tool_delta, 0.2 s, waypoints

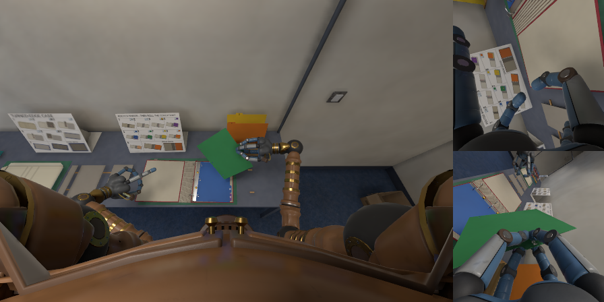R 70 734 425, -95 27 12, 5 -26 97, 1, tips 0 -9 178, 10 0 178, -1 11 178, -10 1 178. L -507 845 306, 30 70 65, 44 51 -74, 24, tips 0 22 162, 143 0 160, 0 -22 163, -146 0 158. Base. Head 0 60. Camera 1011, 0 87 49, 100 0 0

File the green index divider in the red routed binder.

R487473519492503522499t500527481i464498470m501462469r539499469 L500500500500500500501t500500500i503500497m500500499r500500500 B500500500
